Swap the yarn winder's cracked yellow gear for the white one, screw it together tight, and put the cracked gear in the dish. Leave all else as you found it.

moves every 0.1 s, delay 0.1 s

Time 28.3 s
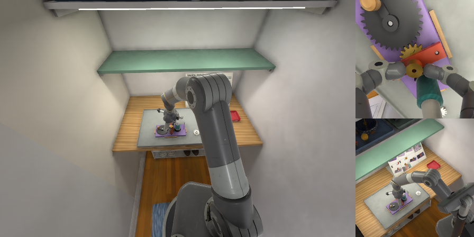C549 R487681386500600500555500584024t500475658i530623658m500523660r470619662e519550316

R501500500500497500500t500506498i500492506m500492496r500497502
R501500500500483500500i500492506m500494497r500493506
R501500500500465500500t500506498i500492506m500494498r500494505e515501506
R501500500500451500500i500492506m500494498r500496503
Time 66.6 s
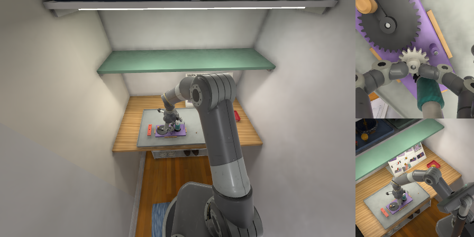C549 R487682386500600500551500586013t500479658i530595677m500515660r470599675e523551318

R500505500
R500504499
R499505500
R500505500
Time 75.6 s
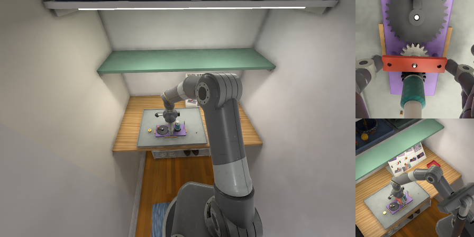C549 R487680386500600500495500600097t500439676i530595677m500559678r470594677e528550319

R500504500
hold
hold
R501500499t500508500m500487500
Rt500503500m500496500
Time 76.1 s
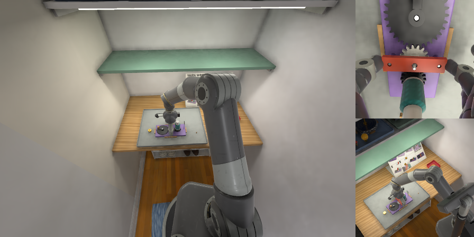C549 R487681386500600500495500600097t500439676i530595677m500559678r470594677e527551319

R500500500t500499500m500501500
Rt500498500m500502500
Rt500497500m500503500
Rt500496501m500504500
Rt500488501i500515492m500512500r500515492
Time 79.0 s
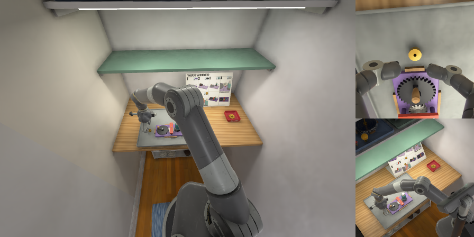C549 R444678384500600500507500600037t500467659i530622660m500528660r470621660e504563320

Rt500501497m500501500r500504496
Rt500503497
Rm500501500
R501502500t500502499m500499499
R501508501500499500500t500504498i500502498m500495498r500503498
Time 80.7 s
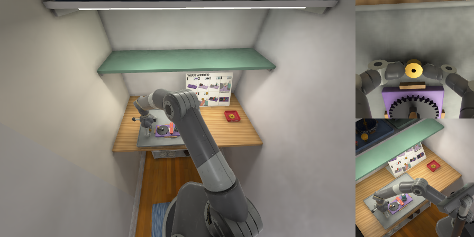C549 R445692384500600500504500600023t500474657i530623658m500520659r470622659e502569324

R500499500t500506498i500490508m500492497r500492506
Rt500506498i500493505r500492506
Ri500493505r500492505
R500498500t500506498m500492497r500492505
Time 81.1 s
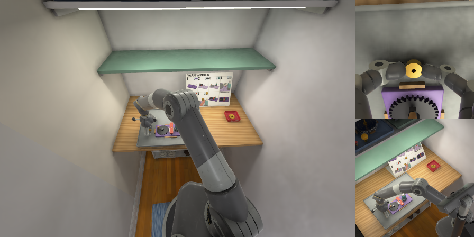C549 R445692385500600500504500600020t500476657i530613667m500519659r470613666e502569324

R501491499i500494504m500491497r500492505
R502481499r500492505
R505467499500499500500t500505498r500492505e511483493
R512460500t500504499i500497502m500493497r500491504e516478491
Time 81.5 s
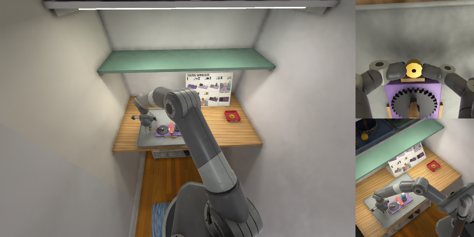C549 R446684384500600500503500600020t500476657i530607671m500519660r470603672e505565322

R525462500500497500500t500503499m500494497r500492504
R537470500499496500500m500495498
R546484501499495500500t500502499i500501499m500496498r500499501
R552495502499494499500i500503498r500502499
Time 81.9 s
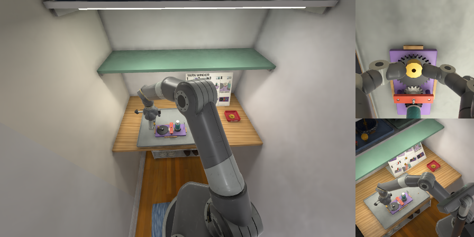C549 R458671385499600500499500600021t500476658i530605672m500520660r470596676e512556319

R554499502499494499500r500505498
R552501502500494500500r500506497
R545507501500495500500i500502499r500506497
R534513501499496499500
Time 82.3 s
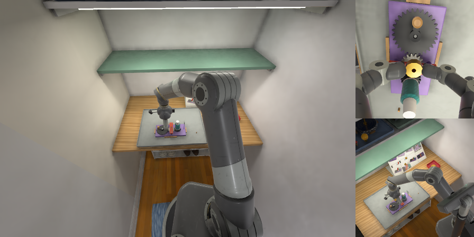C549 R481671386499600501490499599021t500476658i530608670m500520660r470601674e525549316

R518516501i500502498r500501499
R505514500t500503499i500503498m500495498
R501507499i500502498r500499501
Rr500499501
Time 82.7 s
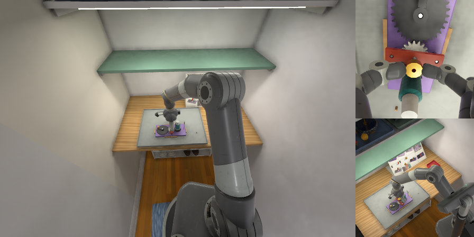C549 R488677386500600499487501599021t500476658i530610669m500520660r470602672e529550318

hold
Ri500497502
R499500500i500494504
R499501501
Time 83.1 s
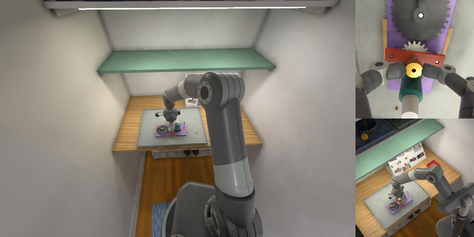C549 R488677386500600500487500599021t500476658i530610669m500520660r470602673e529550318

hold
R500502500
R500503500
R500504500
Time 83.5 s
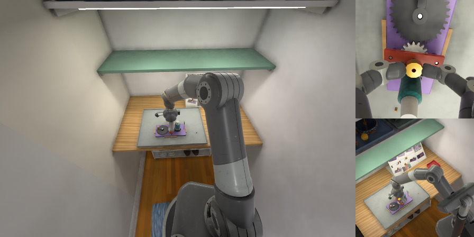C549 R487679386500600500487500599021t500476658i530605672m500520660r470602673e528550319

R500504500
R500504500
R500503500
hold
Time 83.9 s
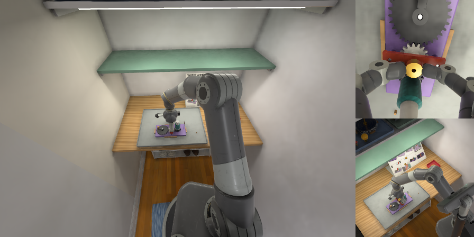C549 R487680386500600500487501599021t500475658i530605672m500520660r470602673e528551319

R500500500
hold
Rt500502499i500500499r500501499
R500500500500501500500
R500500500500506500500i500499500
R500500499500515500500t500503499i500498501
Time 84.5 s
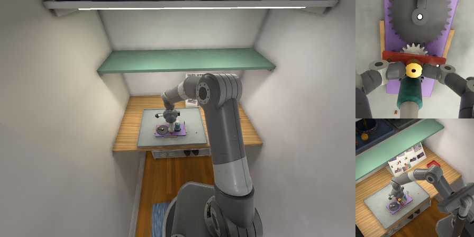C549 R487680386500600500489500599021t500475658i530604671m500519660r470602673e528551319

R500500499500529500500i500497502r500499501
R499500500500540500500i500497502r500498501
R499500500501544500500i500497502
R500500500501540500500t500502499i500499500m500497498
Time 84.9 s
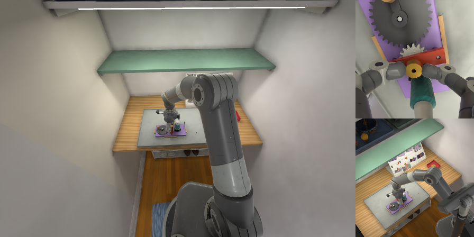C549 R487680386500600500536500593021t500475658i530602673m500520660r470601673e524550318

R500500500500526500500t500501500i500501499m500499500r500501499
R499501500500510500500t500499500m500501500r500502499
R499501500500496500500t500497500m500502500
R499500500500483500500t500496500m500504500
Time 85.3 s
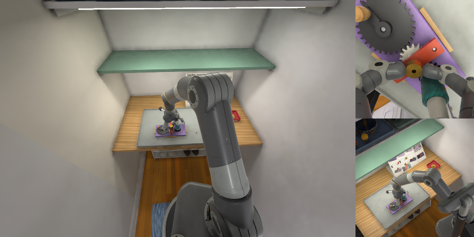C549 R487680386500600500563500577023t500475658i530602673m500521660r470602673e521550316

R500500500500465500500t500495500i500503498m500506500r500503499
R501500500500451500500t500497500i500512493m500506500r500512493
R501500500500447500500t500499500i500517489m500503500r500515490e519503509
R500500501500446500500t500503500i500519486m500499499r500518486
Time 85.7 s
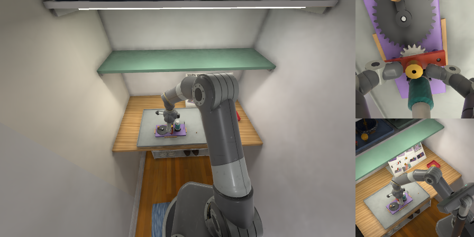C549 R487681386500600500500500600033t500471658i530612667m500527660r470612667e527551319

R501500500500446500500t500505499i500511492m500495498r500511492
R501500500500452500500t500506500i500507494m500495500r500508494
R500500500500469500500m500496500
R499500500500487500500t500499500i500499500m500499500r500499500
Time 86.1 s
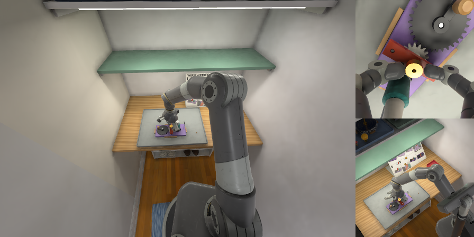C549 R487681386500600500440500580025t500475657i530624658m500523660r470625657e532552321

R499500500500503500500t500501499i500498501m500496498r500496503
R500500500500518500500t500504497i500496503m500493496r500493506
R500500500500535500500t500504498i500494504r500493505
R499500500499549500500t500506498i500495504m500493497r500494504
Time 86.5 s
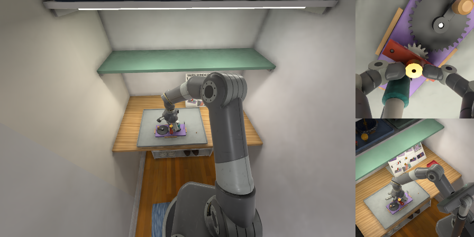C549 R487681386500600500458500591022t500475657i530613667m500520658r470615665e531552320

R500499500500554500500i500497502m500493498r500495504
R500499500500554500500i500499500r500499501
R500499500500554500500t500506498r500501499
R499500501500549500500t500504499m500495499
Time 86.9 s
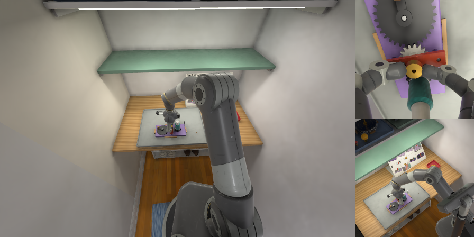C549 R487681386500600500529500596021t500476657i530608670m500520659r470609670e525551318

R499500501500531500500t500501499m500499499r500499501
R499499500500512500500t500499500i500501500m500501500
R500500500500497500500t500497499m500502499
R500500500500483499500t500496500m500503499
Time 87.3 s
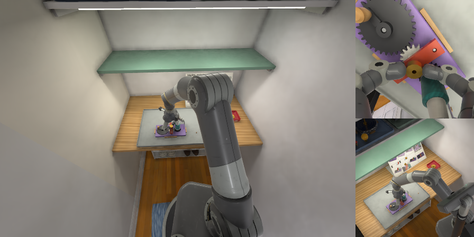C549 R487681386499600500563500577023t500475657i530610669m500521659r470607671e521550316

R501500500500465499500t500496500
R501500500500451500500m500502500
R501500500500446500500i500505496m500502501r500507495e520503508
R501500499500446500500t500505501i500515487m500497502r500517486
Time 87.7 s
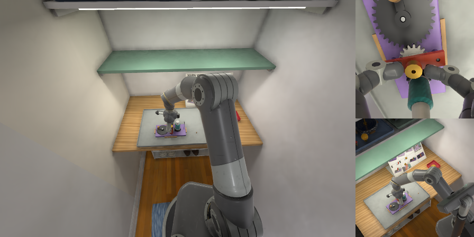C549 R487681386500600500510500599029t500472657i530609669m500524658r470608671e525550318

R500500500500446500500t500504500i500513489m500499501r500515488
R500500500500451500500t500502501i500511491m500500501r500511490
R500500500499469500500t500501500m500499500r500505496
R501500500499488500500t500503499i500498502m500495498r500498501
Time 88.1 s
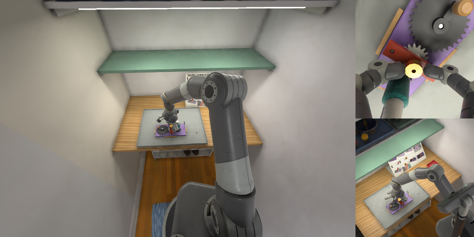C549 R487680386500600500437500578026t500474658i530625657m500523660r470624657e533552321

R500500500500503500500t500505497i500493506m500491496r500493506
R500500500500517500500t500506497i500493506m500492496
R500500500500535500500t500506498i500492506m500492497r500492506
R500500499500549500500i500492506r500492506
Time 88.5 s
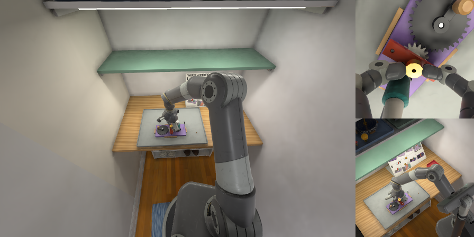C549 R487681386500600500450500587021t500476657i530618662m500520659r470618662e532552321

R500499499500554500500i500492506r500492505
R499500500500554500500i500492505r500492505
R499500500500554500500i500492505r500492505
R500500500500548500500t500503499i500496502m500495499r500496502
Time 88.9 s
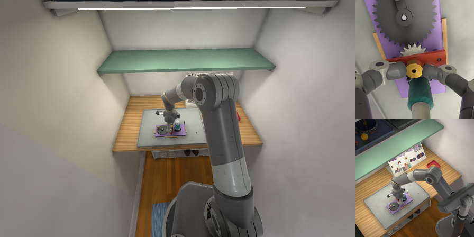C549 R487681386500600500530500596021t500476658i530608669m500520659r470608669e525551318

R499500500500531500500t500501500i500503498m500499500r500502499
R499500501501513500500t500499500i500506497m500501500r500505497
R500501501500497500500t500497500m500502500r500505497
R500501501500483500500t500496500m500503500
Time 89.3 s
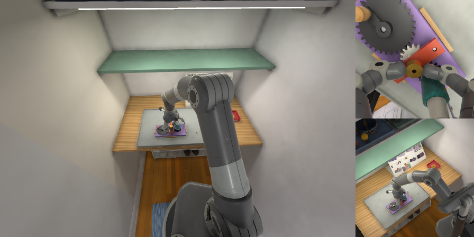C549 R487681386500600500562500579024t500475658i530612667m500522660r470609668e522550317

R500501501500465500500t500496500m500503500
R501500500500451500500i500501499
R501499500500446500500i500505496m500502500r500505496
R500499500500445500500t500502500i500513489m500499500r500514489
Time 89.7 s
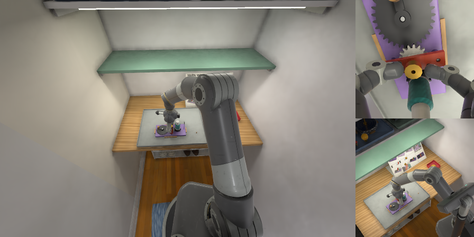C549 R487681386500600500511500599030t500471658i530611668m500525660r470611667e525551318

R500500500500446500500t500505499i500512490m500496499r500512492
R500500500500452500500t500505500i500511490m500496500r500509493e516504507
R501500500500469500500t500503499i500506494m500497499r500502499
R501500500500488500500t500503499i500502498m500495498r500494505
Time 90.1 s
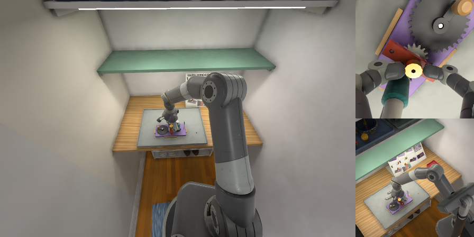C549 R487681386500600500439500580024t500474658i530619662m500522659r470623658e532552321

R500500500500503500500t500505498i500497502m500493497r500493506
R500500500500517500500i500495504r500492506
R500500500500535500500t500506498i500495504m500493497r500492506
R500500500500549500500t500507498i500497502m500493497r500492506
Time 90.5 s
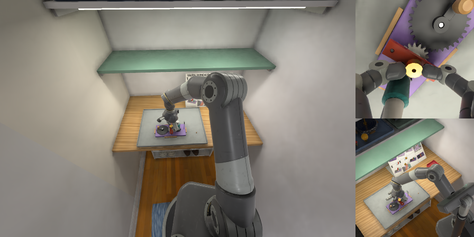C549 R487681386500600500450500587021t500476657i530612668m500520659r470616664e532552321

R499500500500554500500t500506498i500498501r500492505
R499499500500554500500i500498501m500493498r500492505
R499499501500554500500t500505498i500496502m500494498r500492505
R499500501500548500500t500503499i500497502m500496499r500496502
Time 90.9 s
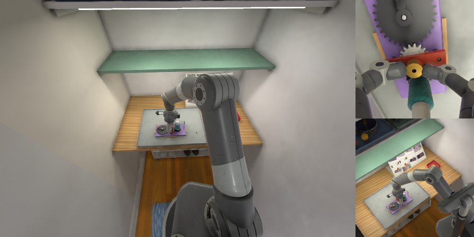C549 R487681386500600500530500595020t500476658i530608670m500520659r470607670e525551318

R499500501500531500500t500501499i500501500m500499499r500502499
R499500501500513500500t500499500m500501500r500505497
R499500501500498500500t500497500i500502499m500502500
R500500500500483500500t500496500m500503500
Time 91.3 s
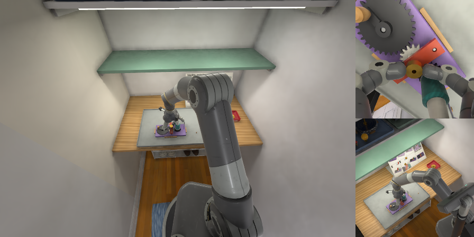C549 R487681386500600500564500577023t500475658i530609670m500521659r470607670e521550316

R500500500500464500500t500496500m500504499
R501500500500451500500
R501500500500446500500i500505496m500503500r500508494
R500500499500446500500t500502500i500516487m500500501r500516487e519503508
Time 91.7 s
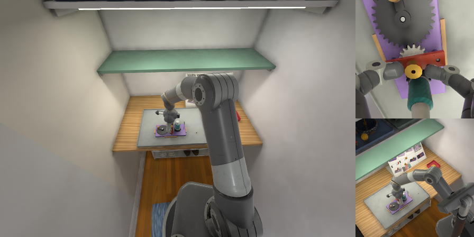C549 R487681386500600500510500599030t500471658i530609669m500525659r470609669e525551318

R500500500500446500500t500504499i500514489m500498500r500513490
R501500500500451500500t500505500i500513489m500496501r500510492
R500500500500469500500t500501501m500499501r500504497
R500500500500486500500t500501500i500502498m500498500r500500501
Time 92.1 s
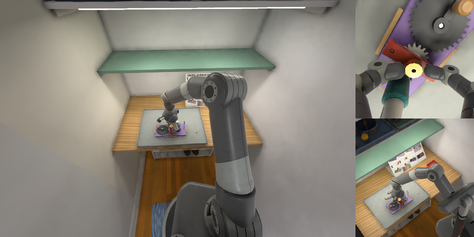C549 R487681386500600500439500579026t500474657i530622659m500523659r470624657e532552321

Rt500503498i500498502m500495497r500493506
Rt500505497i500494505m500493496
R500500500500500500500t500504498i500492506r500490508
Rt500505499i500491506m500495499r500493505
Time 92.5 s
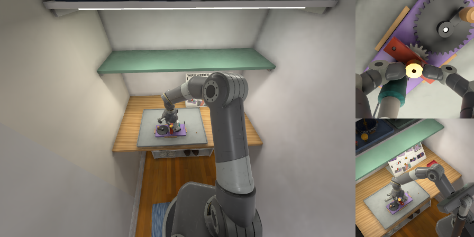C549 R487681386500600500434500575022t500475657i530616665m500520658r470614666e533552322

Ri500494504m500495499r500496503
Rt500505498i500498501m500494498r500498501
Rt500506498m500493498
R500500500500505500500i500503498
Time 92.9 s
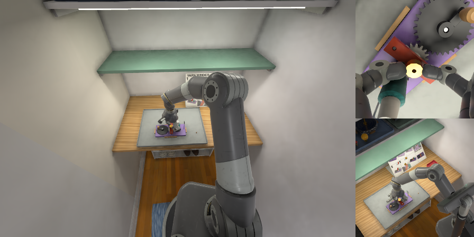C549 R487681386500600500434500575021t500476657i530604673m500520659r470608670e533552322

R500500500500512500500m500494498r500496502
R500500500500526500500t500505498m500495498r500494503
R500500501500543500500t500504498m500496498r500494503
R500500501500552500500t500503499m500496499r500494503
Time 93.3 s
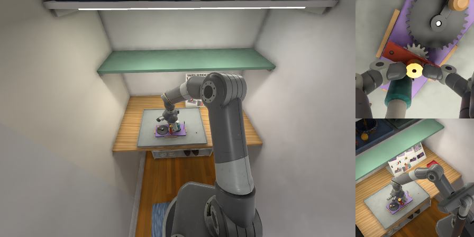C549 R487681386500600500459500591021t500476657i530604673m500520659r470604672e532552321

R500500500500554500500i500504497m500497499r500495502
R500500500500554500500i500505497
R499500501500554500500t500503499r500499500
R499500501500541500500t500501500i500503498m500499500r500501500
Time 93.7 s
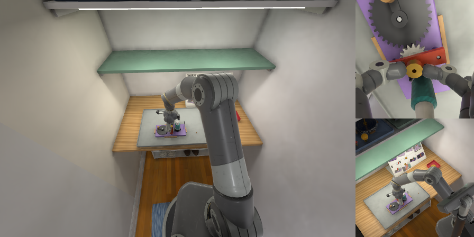C549 R487681386500600500539500592021t500476658i530605672m500521659r470598675e525550318

R499500501500521500500t500499500i500498501m500501500r500502499
R500500501500504500500t500498500m500501500
R500500500500491500500t500497500m500503500
R500500500500473500500t500496500m500504500
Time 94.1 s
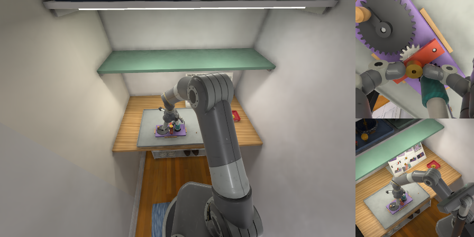C549 R487681386500600500562500579024t500474658i530601675m500522659r470600674e521550316

R501500500500456500500i500505497r500502499
R501500500500448500500i500508495m500503500r500512493
R501500500500446500500t500504500i500521485m500499501r500525483e519504509
R500500500500445500500t500503500i500522483m500498500r500522485
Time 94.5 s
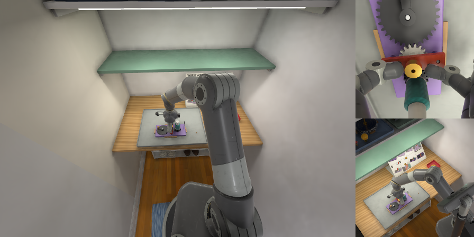C549 R487681386500600500500500600031t500471658i530604673m500526660r470606670e526551318

R500500500500447500500t500502500m500499500
R500500500500460500500m500499500
R500500500500479500500t500503499i500505496m500496498r500499501
R500500500499496500500t500505498i500500499m500492497r500494505
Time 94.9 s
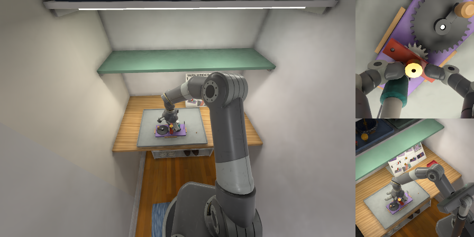C549 R487681386499600500437499578027t500474658i530619662m500524660r470625657e533552321

R500500500499509500500t500506497i500495504m500491496r500491508
R500500500500526500500t500506497i500492506m500493497r500492507
R500500500500543499500t500506498i500492506r500492506
R500500500500553499500i500492506m500494498r500492506
